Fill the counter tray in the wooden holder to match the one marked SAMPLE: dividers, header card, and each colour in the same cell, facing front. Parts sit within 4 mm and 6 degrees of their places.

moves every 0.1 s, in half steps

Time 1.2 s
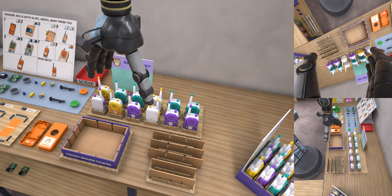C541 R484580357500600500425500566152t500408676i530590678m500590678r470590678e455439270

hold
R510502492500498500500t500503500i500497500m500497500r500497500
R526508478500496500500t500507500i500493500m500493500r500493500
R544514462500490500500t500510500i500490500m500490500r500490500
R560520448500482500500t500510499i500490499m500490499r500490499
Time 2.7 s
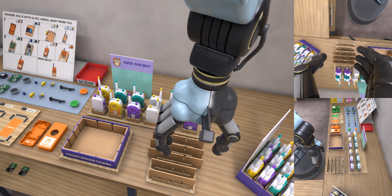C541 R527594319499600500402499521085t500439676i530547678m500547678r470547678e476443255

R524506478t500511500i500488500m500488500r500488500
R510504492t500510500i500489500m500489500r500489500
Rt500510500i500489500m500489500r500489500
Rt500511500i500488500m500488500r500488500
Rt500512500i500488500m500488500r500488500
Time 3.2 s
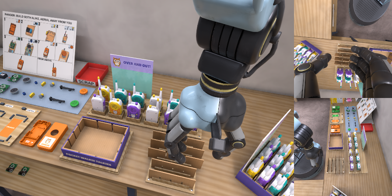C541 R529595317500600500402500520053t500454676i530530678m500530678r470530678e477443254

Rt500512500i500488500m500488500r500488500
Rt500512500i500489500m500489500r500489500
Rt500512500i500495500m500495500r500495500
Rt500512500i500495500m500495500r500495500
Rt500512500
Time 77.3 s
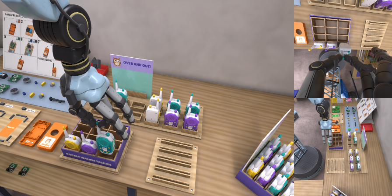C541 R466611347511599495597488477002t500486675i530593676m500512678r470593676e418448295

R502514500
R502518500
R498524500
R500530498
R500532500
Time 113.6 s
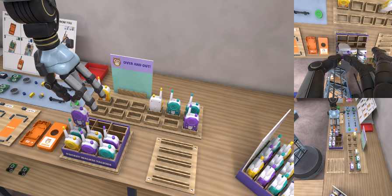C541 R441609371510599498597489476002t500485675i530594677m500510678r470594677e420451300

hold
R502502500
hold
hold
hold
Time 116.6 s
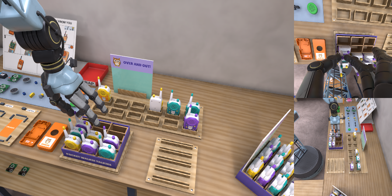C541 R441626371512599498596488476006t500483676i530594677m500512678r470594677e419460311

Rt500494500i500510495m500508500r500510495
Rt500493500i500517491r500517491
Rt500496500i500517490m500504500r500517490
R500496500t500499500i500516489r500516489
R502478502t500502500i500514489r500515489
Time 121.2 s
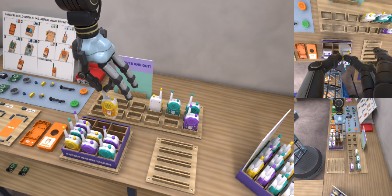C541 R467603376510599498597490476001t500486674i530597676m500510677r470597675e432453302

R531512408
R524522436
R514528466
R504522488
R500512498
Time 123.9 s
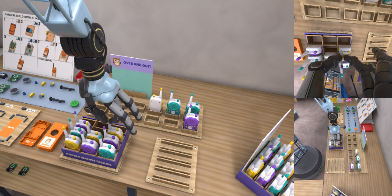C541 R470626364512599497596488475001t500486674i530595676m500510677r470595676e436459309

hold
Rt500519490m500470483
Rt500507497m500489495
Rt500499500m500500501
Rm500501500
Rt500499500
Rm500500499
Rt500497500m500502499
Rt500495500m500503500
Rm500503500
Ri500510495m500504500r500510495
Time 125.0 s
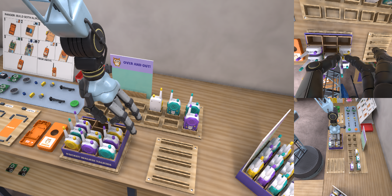C541 R470626364512599497596488475012t500480675i530595676m500515677r470595676e436459309

R500496500t500499501i500517491r500519489
R504476502i500519489m500503501r500520488
R512456506i500516489r500518488
R540458526i500512491r500512491
R570472547t500499500i500510492r500508494
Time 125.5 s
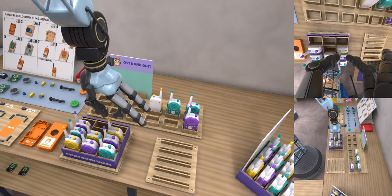C541 R474619366512599497596488475017t500479676i530618663m500519678r470620661e437457306

R586488561r500504496
R588496561i500503497r500502498
R586498559
R588500561i500501499
R588500561500500502500i500504497r500503497e558546524
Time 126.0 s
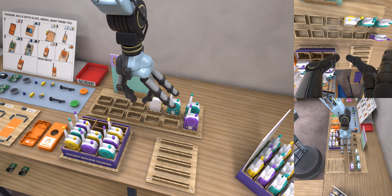C541 R498617383511599496596488475018t500478676i530622660m500519678r470620661e450466313

R586500561r500503497e560550524
R588500561502498500500i500502498r500503497
R584502561r500503497
R582512557r500506495
R576526551502500500500
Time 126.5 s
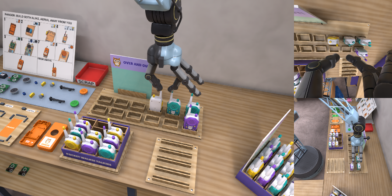C541 R521618399510599496597489476018t500478676i530625657m500519678r470619662e465482321

R546536532r500505496
R516540512r500503497
R500526500
R500510500
R500502500
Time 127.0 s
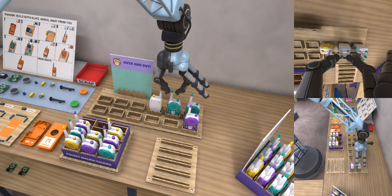C541 R527626403510599497597490476018t500478676i530625657m500519678r470624657e470491324

hold
hold
hold
R498502500t500501500m500498500
R496502502t500505500m500495500
R496502502502498500500m500495500
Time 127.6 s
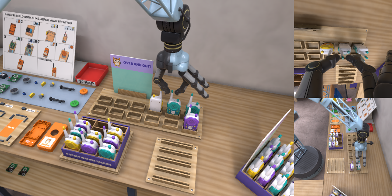C541 R527626404510599497597490476015t500479676i530625657m500518678r470625657e470491325

Rm500495500
R500500498500500500500t500505500m500495500
Rm500495500
R500498500t500502500m500498500
R500492500t500509496i500497503m500484492r500497503
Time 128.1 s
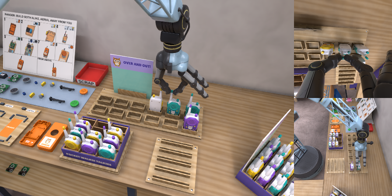C541 R527626404510599498597490477005t500484676i530625657m500513679r470625657e470491324

R500470500t500519490i500493506m500469482r500493506
R500444498t500527485i500493506m500459473r500493506
R498416492i500492506r500492506
R494404480i500492506r500492506
R478424456i500492506r500492506
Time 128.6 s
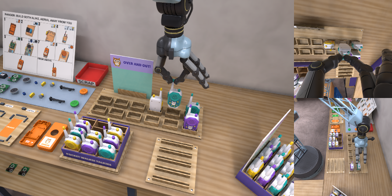C541 R526610402510599498597489477001t500486675i530615665m500511677r470615665e467481319

R458454434i500492505r500492505
R430480441i500492505r500492505
R406492459t500525487i500492505r500492505
R392500471i500492505r500492505
R390498475e448464480
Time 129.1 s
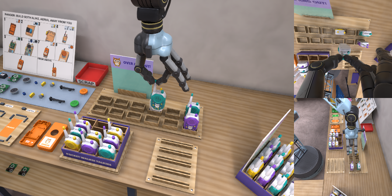C541 R506604389510599498597489477001t500486675i530603673m500511677r470603673e454464309

R392498475
R392498475
R390498477
R392498475
R394498473
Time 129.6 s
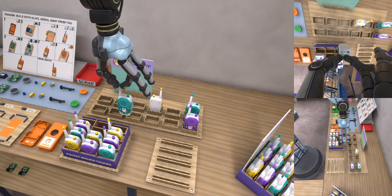C541 R476603382511599498597489477001t500486675i530600675m500511677r470600675e439455304

R398498467498502502500
R416502447
R440508430
R468522444
R486532470
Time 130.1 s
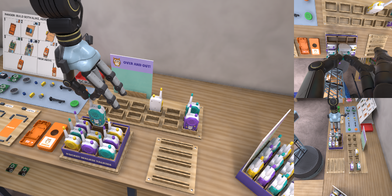C541 R457604370510599498596489476001t500486675i530600675m500511677r470599675e429449297

R498528490
R500512498
hold
hold
R502502500
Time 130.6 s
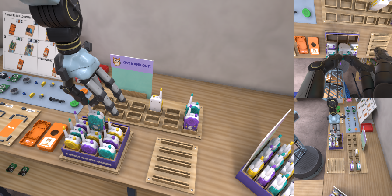C541 R456609368510599497597490476001t500486675i530600675m500511677r470599675e429450299

hold
hold
hold
R498502500500498498500
R498506500498498496500
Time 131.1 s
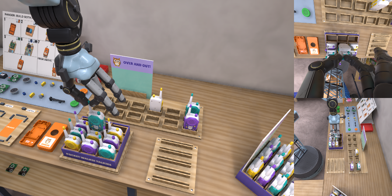C541 R456610368511599497597489477001t500486675i530600675m500511677r470599675e429450299

R498510500
R498512500500500498500
R500516500
R500518498
R500524500
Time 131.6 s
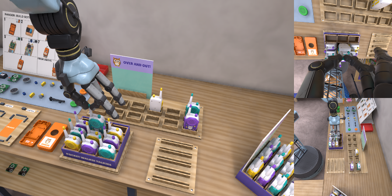C541 R456614368512599497596488477001t500486675i530600675m500511677r470599675e427453302

R502528500
R500534500
R500536500
R500532500
R500528500
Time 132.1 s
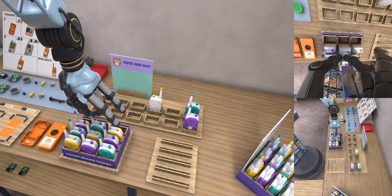C541 R456622368512599497596487477001t500486675i530600675m500511677r470599675e428457308

R500522500
R500516500
R500508498
hold
hold
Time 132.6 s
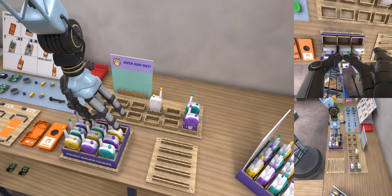C541 R456626368512599497596488477001t500486675i530600675m500511677r470599675e428460310

hold
Rt500513494m500478489
Rt500500501m500499500
Rt500499500m500501500
hold
Rt500500499m500500499
Rt500499499
Rt500495500i500502499m500504500r500502499
Rt500493500i500513492m500507500r500513492
Rt500493501i500514491r500514491
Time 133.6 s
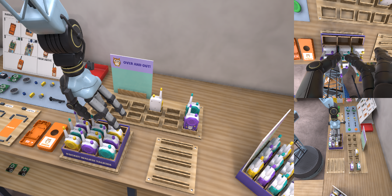C541 R456626368512599497596488477012t500481675i530603673m500516678r470603673e428459310

Rt500497501i500513491m500503500r500514491
R502486500t500500501i500512491r500512491
R502464500i500511491r500511491
R520448504i500508493e516474470
R552446510i500505496r500505496
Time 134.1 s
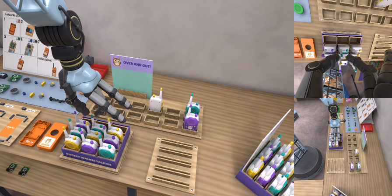C541 R457619368512599497596487477018t500478676i530622659m500520678r470622659e429456306

R582462515
R596484517
R602498519
R604502519r500501499
R604504519
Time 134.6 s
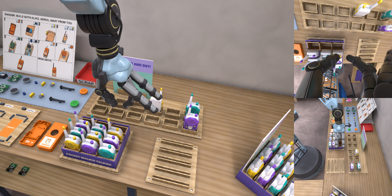C541 R482615373512599497597488477018t500478676i530625657m500520678r470623658e443458306

R604504519502500500500
R602506519r500502498
R602504519
R602504519500500500500
R602504519
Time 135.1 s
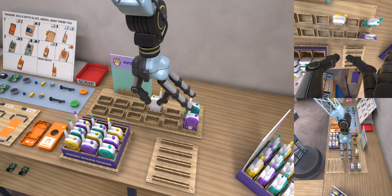C541 R510616378511599497597489477018t500478676i530625657m500520678r470623659e459466310

R602504519502502500500e566538506
R602504519
R600512517502500500500
R592526517
R570536513
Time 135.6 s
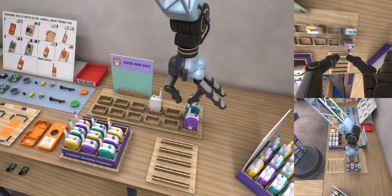C541 R538619383510599497597489476018t500478676i530625657m500520678r470623659e476479312

R534540506
R506532502
R496518500
R498506498
R500502498500500500500
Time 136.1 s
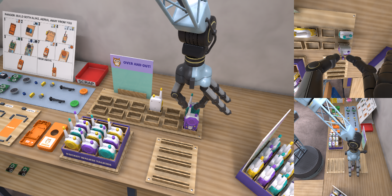C541 R542626384510599497597489476018t500478676i530625657m500520678r470623659e479484314

hold
hold
hold
Rt500502500r500502498
R502500500t500505500m500496501
Rt500505500
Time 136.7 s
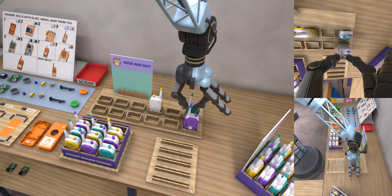C541 R542626384510599497597489476016t500480676i530625657m500519678r470622659e479485314

Rt500505500m500495500
Rt500505500m500494500
Rt500505500m500494500
R500498500t500502500m500494500
R500492500t500510496i500498501m500485493r500501499
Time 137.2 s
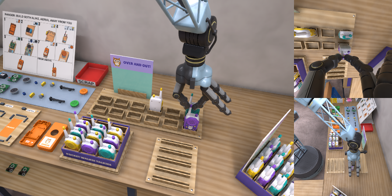C541 R542626384510599497597489476005t500485677i530624657m500513679r470622660e479485314

R500472500t500520490i500495504m500470483r500498502
R498448498t500528484i500493506m500459473r500494505
R488422498i500492506m500461474r500492506
R474412496t500528485i500492506m500459474r500491506
R446422496500500500500i500492506r500493505
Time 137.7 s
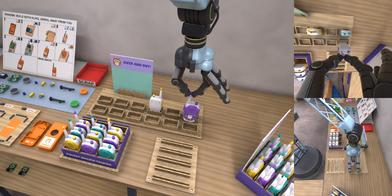C541 R538609383511599498597489476001t500487675i530614666m500511678r470611667e475475310

R420446493i500492505r500492505
R402472491i500492505r500492505
R396492491i500492505
R394500491i500492505r500494503
R396498491i500492504r500495502
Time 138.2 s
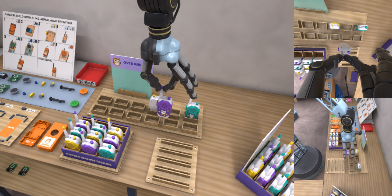C541 R511604381511599498597489476001t500487675i530602673m500511678r470602673e459463305

R394498489
R394498489r500495502
R394498489i500496501r500495502
R394498491e456478486
R394498491e456480486
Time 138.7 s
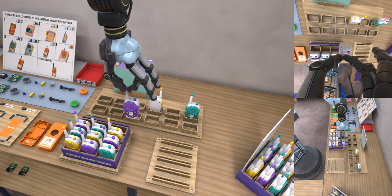C541 R482603378511599498597489476001t500487675i530594676m500511678r470595676e444455302

R396500489
R396506491
R404514491
R434522494
R466526496
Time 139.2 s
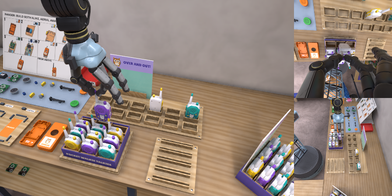C541 R459607376511599497596489476001t500487675i530594676m500511678r470595676e432452301

R488520498
R498512498
hold
hold
hold
hold
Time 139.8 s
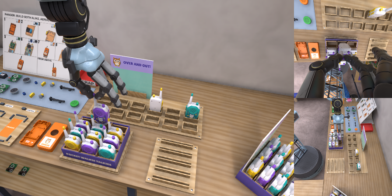C541 R458609376510599497597489476001t500487675i530594676m500511678r470595676e431454303

R500500500
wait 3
R498504502
R498508502498502498500
R498510502
R498510502
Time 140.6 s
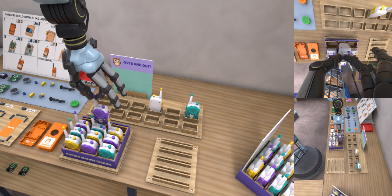C541 R458611377511599496596488475001t500487675i530594676m500511678r470595676e431455305

R500514500
R500518500
R500524500
R500530500
R500534498
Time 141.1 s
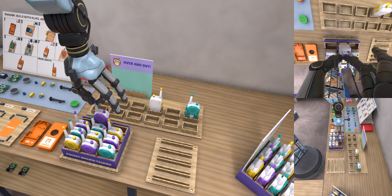C541 R458618377511599496596488476001t500487675i530594676m500511678r470595676e431458308

R498534500
R498532500
R500528500
R500522500
R500516500
